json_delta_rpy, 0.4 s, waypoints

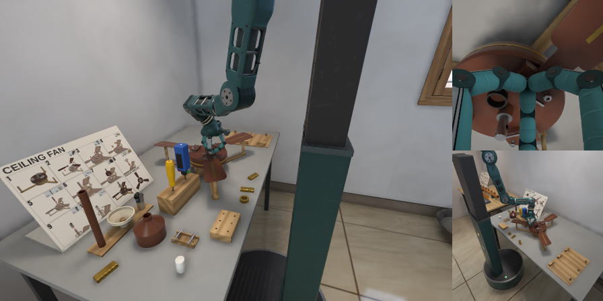R 314 -192 843, -1 0 -100, 75 66 0, 5, tips 0 -11 136, 9 5 137, -10 6 136. Base. Camera -65 596 1249, 34 -85 -41, -93 -36 -3

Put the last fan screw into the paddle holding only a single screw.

{"arm": {"position": {"x": 0.4, "y": -1.4, "z": -1.7}, "grip": 0.00, "thumb": {"thumb_x": 0.0, "thumb_y": 4.0, "thumb_z": -2.7}, "index": {"index_x": -5.2, "index_y": -3.1, "index_z": -3.4}, "middle": {"middle_x": 5.0, "middle_y": -6.0, "middle_z": -4.0}}}
